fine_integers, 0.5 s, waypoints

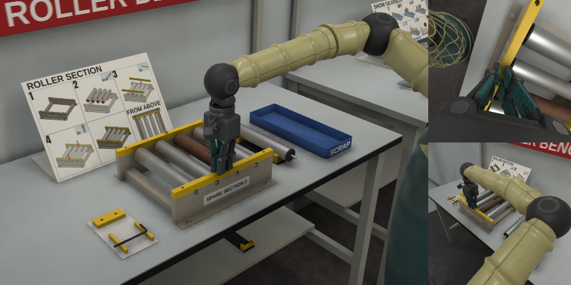R 551 316 116, 0 0 -100, 94 33 0, 9. Camera -442 853 783, 78 -41 -47, -46 -89 -1
55076,31600,11583,18098,25635,-12,880

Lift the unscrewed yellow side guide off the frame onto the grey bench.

54415,30440,11667,2434,31342,-29,0
